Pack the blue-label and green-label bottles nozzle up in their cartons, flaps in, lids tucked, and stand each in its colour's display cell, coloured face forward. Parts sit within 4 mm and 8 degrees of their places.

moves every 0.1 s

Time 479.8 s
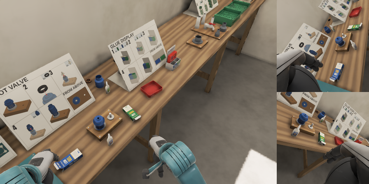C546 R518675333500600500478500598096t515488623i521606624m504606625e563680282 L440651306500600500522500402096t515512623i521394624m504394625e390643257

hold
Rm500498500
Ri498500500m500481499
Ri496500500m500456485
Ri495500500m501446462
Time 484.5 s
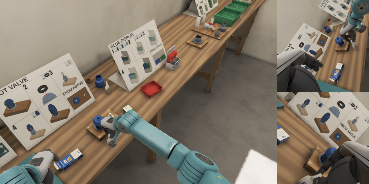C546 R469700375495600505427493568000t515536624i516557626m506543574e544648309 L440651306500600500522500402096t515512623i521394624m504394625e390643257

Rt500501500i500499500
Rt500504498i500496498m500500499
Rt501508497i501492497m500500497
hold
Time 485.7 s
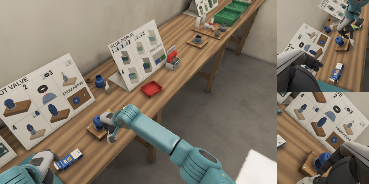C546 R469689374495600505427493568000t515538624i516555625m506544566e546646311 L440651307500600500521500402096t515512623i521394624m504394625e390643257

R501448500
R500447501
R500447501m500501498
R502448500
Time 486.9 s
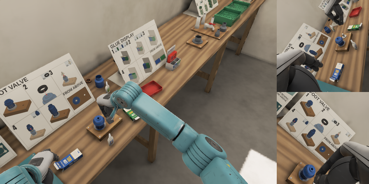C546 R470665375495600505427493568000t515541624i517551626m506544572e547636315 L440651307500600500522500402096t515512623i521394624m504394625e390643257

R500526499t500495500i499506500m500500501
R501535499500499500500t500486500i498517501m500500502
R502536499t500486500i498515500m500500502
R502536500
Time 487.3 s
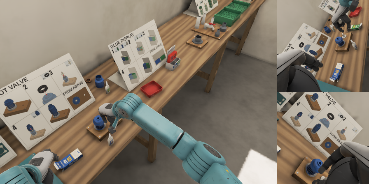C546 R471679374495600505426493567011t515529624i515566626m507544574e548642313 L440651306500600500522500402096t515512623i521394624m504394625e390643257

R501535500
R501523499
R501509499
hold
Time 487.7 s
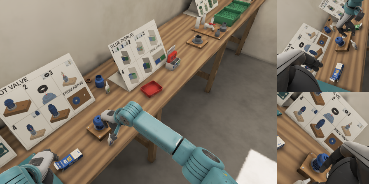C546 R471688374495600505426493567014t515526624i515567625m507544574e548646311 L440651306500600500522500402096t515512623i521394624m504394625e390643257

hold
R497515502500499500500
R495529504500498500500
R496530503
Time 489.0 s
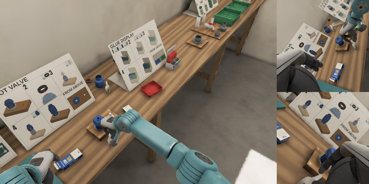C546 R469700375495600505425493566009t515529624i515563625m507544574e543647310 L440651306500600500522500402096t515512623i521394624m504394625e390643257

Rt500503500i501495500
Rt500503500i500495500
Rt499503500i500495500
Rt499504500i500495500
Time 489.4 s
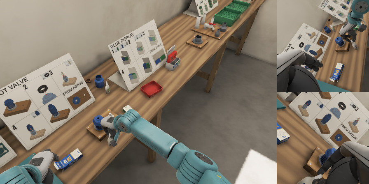C546 R469700375495600505425493566002t515533624i516557626m507544574e543647310 L440651306500600500522500402096t515512623i521394624m504394625e390643257

Rt500504500i501494500
Rt501504500
Rt501502499i501495498
Rt501506498i501492497m500500497
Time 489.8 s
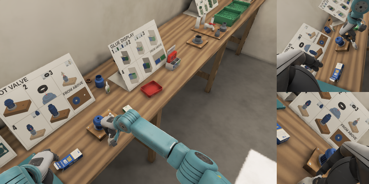C546 R469700375495600505425493566000t515535625i516554626m507544574e543647310 L440651306500600500522500402096t515512623i521394624m504394625e390643257

R501500500t500508497
R501496500t500510497i501492497m500500497
R501492500m500500497
R500484500t501508498m500500497
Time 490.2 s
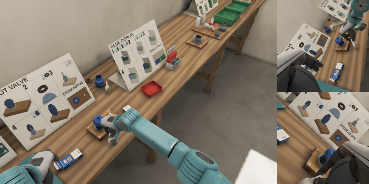C546 R470698375495600505425493566000t514535624i516553626m507544570e544647310 L440651306500600500522500402096t515512623i521394624m504394625e390643257

R500475500t502508498m500500497
R500463500
R500454499m500500497
R499450500
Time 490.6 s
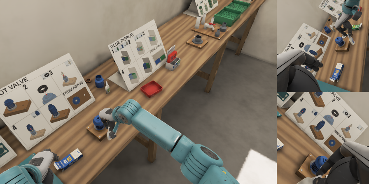C546 R470686375495600505425493566000t515535624i516553626m507544567e547643313 L440651307500600500521500402096t515512623i521394624m504394625e390643257

R499449501m500500497
R499448501
R499450500
R499459499m500501498
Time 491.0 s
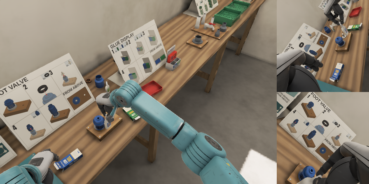C546 R469661375495600505425493566000t515535624i516553626m507544564e546633316 L440651306500600500522500402096t515512623i521394624m504394625e390643257

R500471499500500500500
R500486500e501490503
R500495501
hold
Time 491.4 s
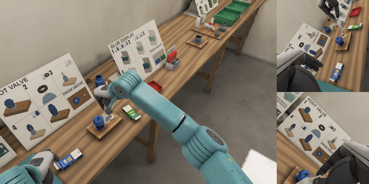C546 R469654375495600505425493566000t515535624i516553626m507545562e546628317 L440651306500600500522500402096t515512623i521394624m504394625e390643257

hold
hold
hold
hold
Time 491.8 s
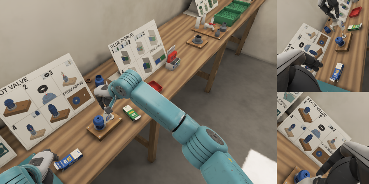C546 R469654375495600505425493566000t515535624i516553626m507545562e546628317 L440651306500600500522500402096t515512623i521394624m504394625e390643257

hold
B501499500
B504496501
B509490502
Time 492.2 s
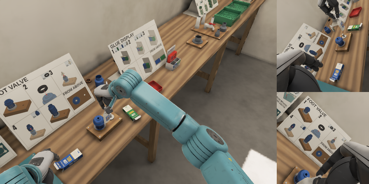C546 R469653376495600505425493566000t515535624i516553626m507545562e547628318 L440651307500600500522500402096t515512623i521394624m504394625e390643258

B514483502
B520476503
B525470504
B530466505
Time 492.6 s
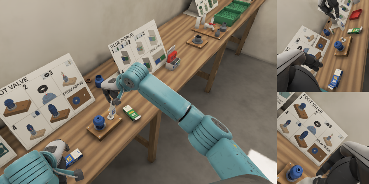C546 R476653386495600505424493565000t515535624i516553626m507545562e554628329 L447651317500600500523500403096t515512623i521394624m504394625e398643267

B534461505
B537457506
B540454507
B542451507
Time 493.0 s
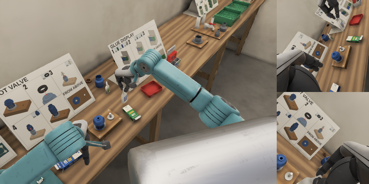C546 R488654405495600505423493564000t515535624i516553626m507545562e566628350 L460651336500600500524500403096t515512623i521394624m504394625e412643285

B544449507
B545449507
B545449507
B544449507
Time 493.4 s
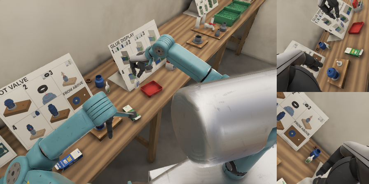C546 R501654429495600505422493562000t515535624i516553626m507545562e581628375 L476651359500600500526500404096t515512623i521394624m504394625e428643307

B542451507
B540453506
B538456506
B535460506
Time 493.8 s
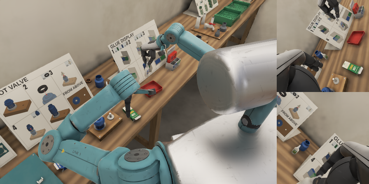C546 R514654452494600505421493560000t515535624i516553626m507545562e595628399 L490651381500600500528500404096t515512623i521394624m504394625e443643328

B531465505
B526469504
B521475504
B516481503
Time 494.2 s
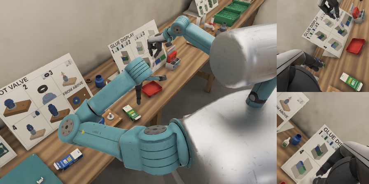C546 R522654467494600505420493559000t515535624i516553626m507545562e603628415 L498651396500600500530500405096t515512623i521394624m504394625e452643342

B511487502
B506494501
hold
hold
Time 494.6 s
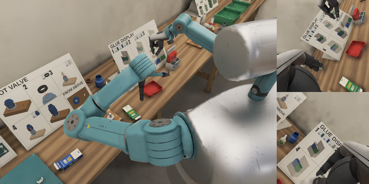C546 R523654470494600505420493559000t515535624i516553626m507545562e605628419 L500651399500600500530500405096t515512623i521394624m504394625e455643346

B500499500
B501498500
B502497500
B503497500
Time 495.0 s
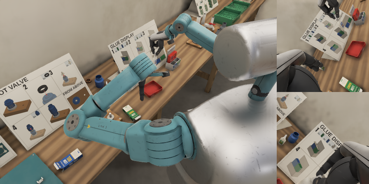C546 R524654471494600505420493559000t515535624i516553626m507545562e605628420 L501651400500600500530500405096t515512623i521394624m504394625e455643346

B503497500
B503497501
B503496501
B503496500
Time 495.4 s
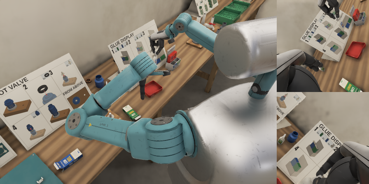C546 R524654472494600505419493559000t515535624i516553626m507545562e606628422 L501651401500600500530500405096t515512623i521394624m504394625e456643348

B504495500
B505495501
B505495501
B504495501
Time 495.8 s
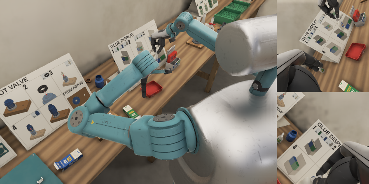C546 R525654475494600505419493559000t515535624i516553626m507545562e608628424 L503651404500600500530500405096t515512623i521394624m504394625e458643350

B505494501
B505493501
B506493501
B506493501
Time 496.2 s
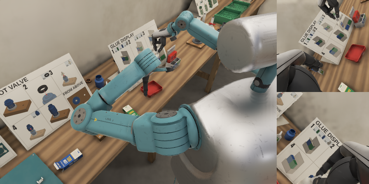C546 R527654478494600505419493558000t515535624i516553626m507545562e609628427 L505651406500600500531500405096t515512623i521394624m504394625e459643353

B506493501
B506493501
Rt502509498i501493498 B506493501
B507492501
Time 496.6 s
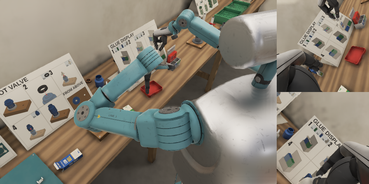C546 R529654481494600505419493558000t515535624i516554626m507545562e611628431 L507651410500600500531500405096t515512623i521394624m504394625e462643356

B507492501
B507492501
B507492501
B507492501
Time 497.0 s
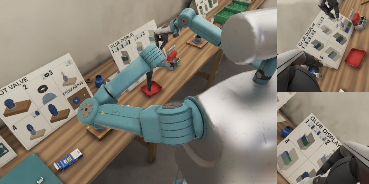C546 R531654485494600505419493558000t515536624i516554626m507545562e613628435 L509651414500600500531500405096t515512623i521394624m504394625e464643360

B507492501
B507492501
B507492501
B507492501
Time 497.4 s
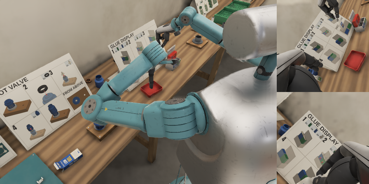C546 R533654489494600505419493558000t515536624i516554626m507545562e615628439 L511651417500600500532500405096t515512623i521394624m504394625e466643363

B507492501
B506492501
B506492501
B507492501
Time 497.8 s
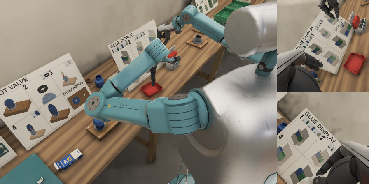C546 R535654492494600505418493557000t515536624i516554626m507545562e617628443 L513651421500600500532500405096t515512623i521394624m504394625e469643367

B507493501
B506493501
B506493501
B506493501
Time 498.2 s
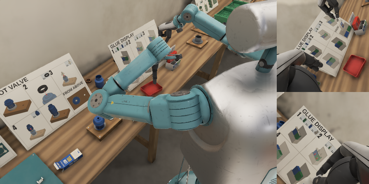C546 R536654496494600505418493557000t515536624i516554626m507545562e619628447 L515651425500600500532500405096t515512623i521394624m504394625e471643370

B505493501
B505494501
B505494501
B505495501
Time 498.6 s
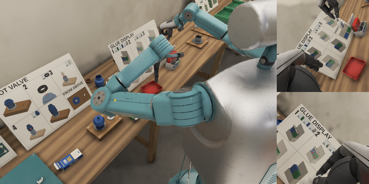C546 R538654499494600505418493557000t515536624i516554626m507545562e621628450 L517651427500600500533500405096t515512623i521394624m504394625e473643373

B505495501
B504495501
B503495501
B503496500
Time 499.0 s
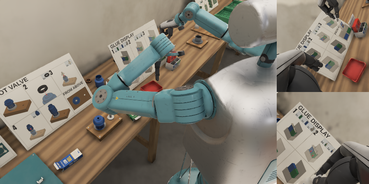C546 R539654501494600505418493557000t515536624i516554626m507545562e622628453 L518651430500600500533500406096t515512623i521394624m504394625e474643375

B503497500
B503497500
Rt500508498i501491497 B503497501
B502498501
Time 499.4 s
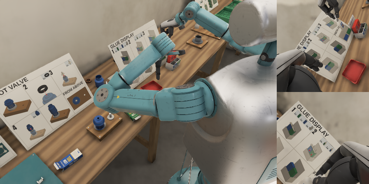C546 R539654503494600505418493557000t515536624i516554626m507545562e623628455 L519651431500600500533500406096t515512623i521394624m504394625e475643377

B501498500
hold
B501499500
hold
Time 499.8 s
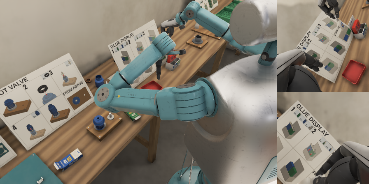C546 R540654503494600505418493557000t515536625i516554626m507545562e623628455 L519651432500600500533500406096t515512623i521394624m504394625e475643377

B505495501
B514484502
B524472504
B529466505
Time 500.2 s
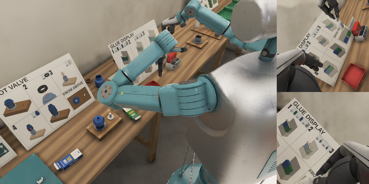C546 R542653508494600505418492556000t515536625i516554626m507545562e627628463 L521651436500600500533500406096t515512623i521394624m504394625e479643384

B529466505
B524472504
B514484502
hold
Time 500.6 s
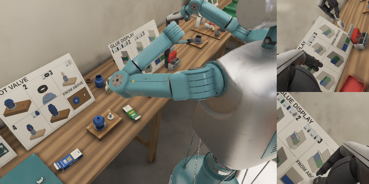C546 R550654525494600504417493555000t515536625i516554626m507545562e633628477 L530651453500600500535500406096t515512623i521394624m504394625e487643396

hold
hold
hold
hold
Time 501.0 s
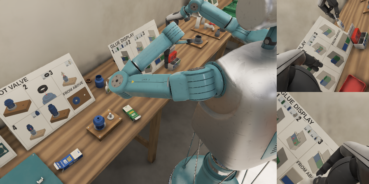C546 R549654523494600505417493555000t515536625i516554626m507545562e633628476 L530651451500600500535500406096t515512623i521394624m504394625e487643396

hold
hold
hold
hold
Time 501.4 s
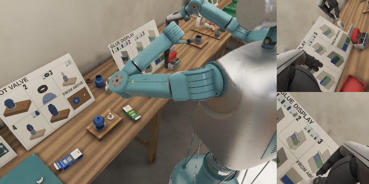C546 R549654523494600505417493555000t515536625i516554626m507545562e633628477 L530651452500600500535500406096t515512623i521394624m504394625e487643396

hold
hold
R501497492500492500500 L476504499500499500500t500496501i500505501m500505500e482486470
R502494483500484500500 L453509497500498500500t500490501i500510501m500511500e470473441
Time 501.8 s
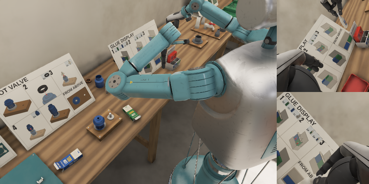C546 R550653522494600504413493548000t515536625i516554626m507545562e634628477 L523652452500600500536500407096t515509624i521398625m504397625e484641392

R502492479500481500500 L443511495501497499500t500489501i500513501m500512500e475473434
R503493480500481500500t502508497 L445511496501497499500t500487500i500512500m500512500e485479443
R505495481500481500500 L446511497501497499500t500488500i500511500m500512500
R505495480499481500500 L446511497501497499500t500493500i500504500m500506500
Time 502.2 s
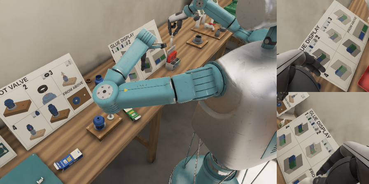C546 R551650513493600503403492522000t515536624i516554626m507545562e637629478 L500657450502600501539500408065t515494624i521414626m504413625e476631367

R503494480499481499500 L445511496501497499500t500490500i500506500m500504500
R502493480500481499500 L444510497501497500500t500499500i500501500m500502500
R502493480500481500500 L444511496501497500500t500496500i500503500m500503500
R503494480499481500500 L445512493501497499500t501483498i500511499m500508499
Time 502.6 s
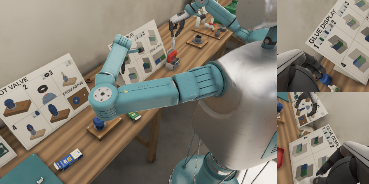C546 R552647504493600501400493494000t515536624i516554626m507545562e637629478 L476662448503600502543500410056t515488624i521417626m504416625e476623354

R503494480499481500500 L448510485501496499500t500497500i500502500m500501500
R503493480499481500500 L452506476501495500500t499504500i500498500m500500501
R504493480500481500500 L459501465501495500500m500498500
R504493480500481499500 L466497457502495499500t500505500e514449470
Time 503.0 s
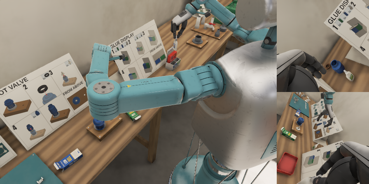C546 R553644495492600499406492466000t515536624i516554626m507545562e636628478 L456664436504600503549501413054t515487624i521418625m504418625e478609344

R503492481500481499500 L471493453502495498500
R503492481499481500500 L475493451501494498500
R503493480499481500500 L477496450501494499500
R503494480500481500500e493490499 L478500449501495499500
